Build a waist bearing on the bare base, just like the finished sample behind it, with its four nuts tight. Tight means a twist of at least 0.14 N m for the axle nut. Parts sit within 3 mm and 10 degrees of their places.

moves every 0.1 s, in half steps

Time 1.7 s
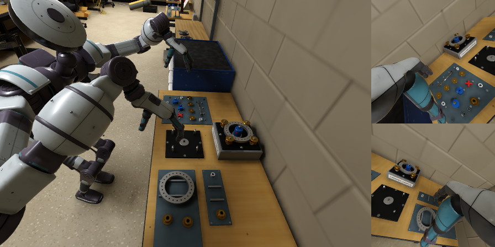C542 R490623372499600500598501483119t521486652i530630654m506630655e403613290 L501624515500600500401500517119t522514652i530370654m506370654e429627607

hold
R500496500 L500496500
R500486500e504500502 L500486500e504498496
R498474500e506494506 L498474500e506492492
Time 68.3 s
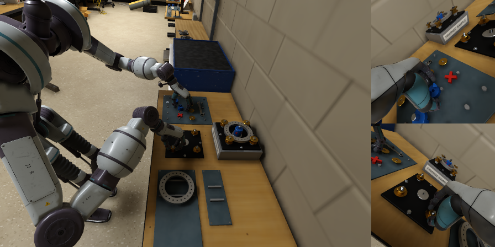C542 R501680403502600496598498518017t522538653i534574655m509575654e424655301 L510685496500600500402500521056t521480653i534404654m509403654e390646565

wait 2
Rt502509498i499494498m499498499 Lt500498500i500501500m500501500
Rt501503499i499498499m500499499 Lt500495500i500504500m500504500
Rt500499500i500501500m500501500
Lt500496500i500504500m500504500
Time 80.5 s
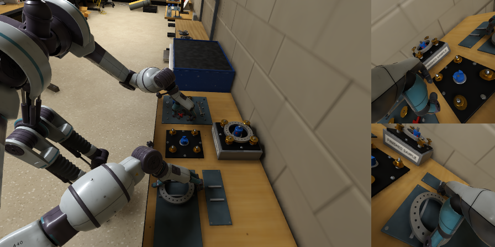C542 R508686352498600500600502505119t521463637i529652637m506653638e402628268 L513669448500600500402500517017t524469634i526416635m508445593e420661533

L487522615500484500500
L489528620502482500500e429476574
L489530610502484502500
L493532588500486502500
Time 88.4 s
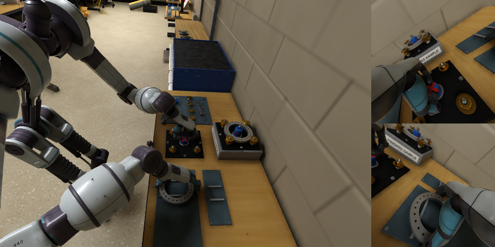C542 R508686352498600500600502505119t522470642i530641647m506639649e402628268 L517685421500600498400500494017t524470633i526419635m508445580e424672506

Rt500504503m500501500 Lm500501509
Rt500504501i499493503m500498500 Lm500501509
Rt500509503i499489505m500495501 Lm500500507
Rt500513504i499487505m500492501
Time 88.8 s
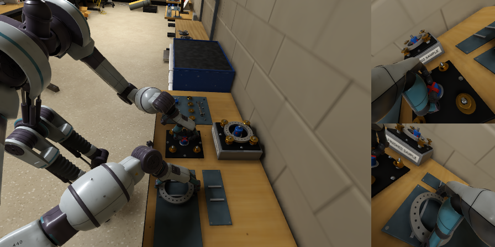C542 R508686352498600500600502505119t522474644i530640647m506640650e402628268 L517684421500600498400500494014t524466633i526418636m508446591e424672505

Rm500492501
R500496500t499514505i500486505m500491502 L500492500m500500501
R500486500 L500478502
R503472514 L505464522500506500500
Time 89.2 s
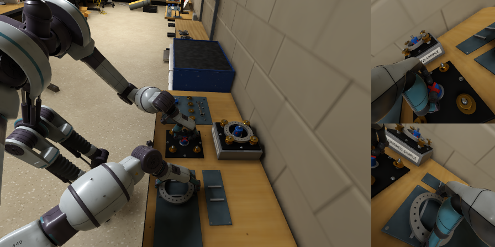C542 R508685352498600500600502505119t522474645i530639648m506638650e402628268 L517683422500600498400500493014t524466633i526418636m508446593e425671505

R506458536 L513456555500516500500e513472557
R506454566 L520458593502528500500
R511456587 L527462620502536500500
R512462599 L528474634500538500500
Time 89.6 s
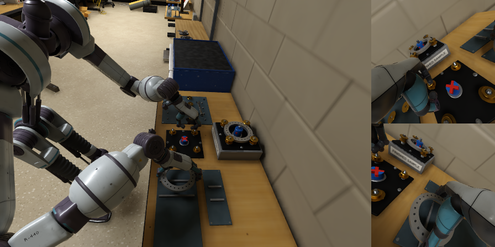C542 R510677363498600501600502505119t521474645i530639648m506638650e410634274 L521674438500600499401500511014t524466633i526418636m508446593e426664522

R512466601 L530482636500540500500
R510470601 L528490630500538500500
R510474601e573542579 L527494620500536500500
R512480601 L520500595500528500500
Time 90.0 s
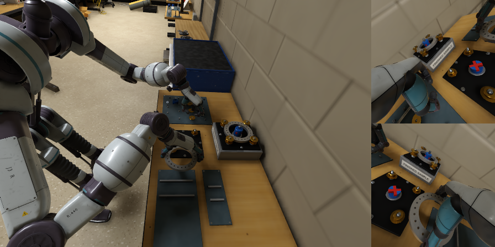C542 R512671384498600501600502505119t522474645i530639648m506638650e424645290 L526672464500600500407500537014t524466633i526418636m508446593e420653544

R514490603 L514508565500518500500
R512500605 L508510535500510500500
R510506603
R510510597e545526583
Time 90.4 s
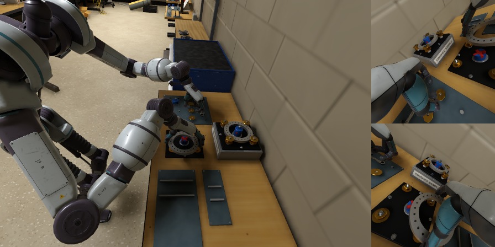C542 R514671405498600500600502505119t522474645i530639648m506638650e436653309 L529673473500600501411500545014t524466633i526418636m508446593e418649550

R511516591t499513504m501491502e538520574
R508524567e523518553
R504530538 Le502496506
R499528514
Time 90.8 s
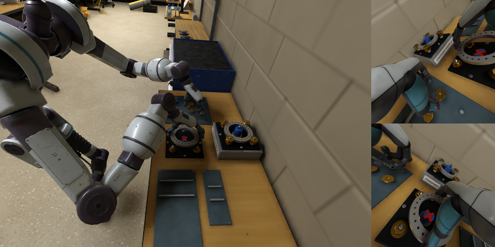C542 R516676420498600500600502505119t522474645i531639648m506638650e441657321 L528673473500600501411499545014t524466633i526418636m508446593e418649550

R500520504
R498514500
hold
R500500500
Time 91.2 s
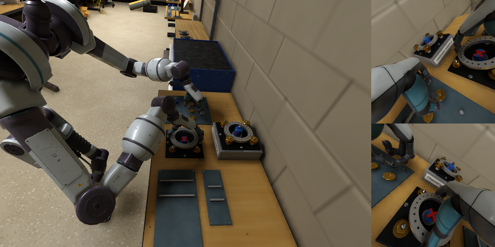C542 R516679420498600500600502505119t522474645i531639648m506638650e440658321 L528673473500600501411500545014t524466633i526418636m508446593e418649551

hold
hold
Lt500501502i500498503m500500502
Lt500508511i500487513m499498517
Lt501527520i501470519m498485541
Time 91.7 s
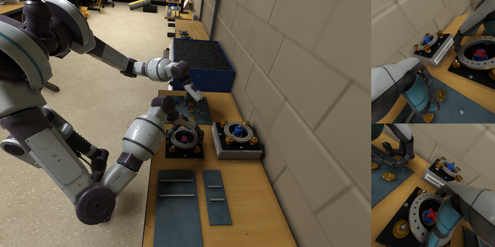C542 R516679420498600500600502505119t522474645i531639648m506638650e440658321 L528673473500600501411500545022t524471640i525409645m508446603e418649551

Lt501539517i504460514m499449556
Rt499512504i498487505m500490502 Lt498535508i506470505m501435543
Lt497522500i507486500m502440520
Lt497510498i505494499m502467503
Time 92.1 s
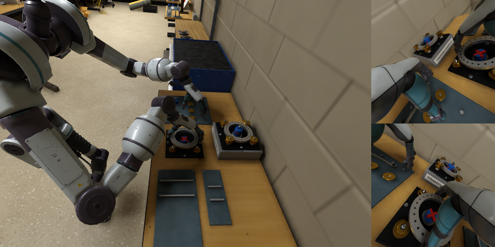C542 R516679420498600500600502505119t522474645i530639648m506638651e440658321 L528673473500600501411500545114t523510653i532373654m508378655e418649551

Lt498505499m501485500
hold
hold
R500494498500498500500 Lt500495501i500501500m500501500
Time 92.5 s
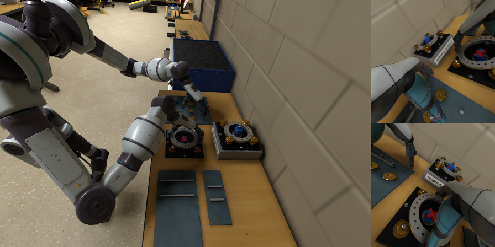C542 R516679420498600500600502505119t522474645i530639649m506638651e440658321 L528673473500600501411500545119t521514652i534371654m509370655e418649551

R500492498 Lt500491501i500504501m500505500
R500494498496500498500 Lt500488501i500507501m500508500
R500500500494500498500 Lt500489500i500510500m500510500
R500504502494500500500 Lt500489500i500511500m500511500
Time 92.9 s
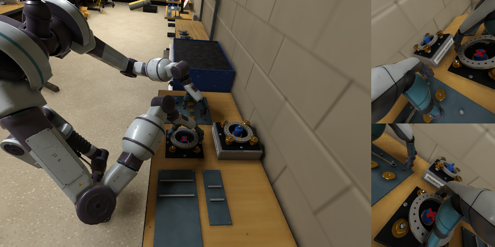C542 R516679420499600498600501506119t522474645i530639649m506638651e441658321 L528673473500600501411500545099t522500653i534381655m509379655e418649551

R500506502t498512503i499487504 Lt500489500i500510500m500511500
R500504504 Lt500489500i500510500m500511500
R500502504 Lt500489500i500511500m500511500
R500500504 Lt500489500i500511500m500511500
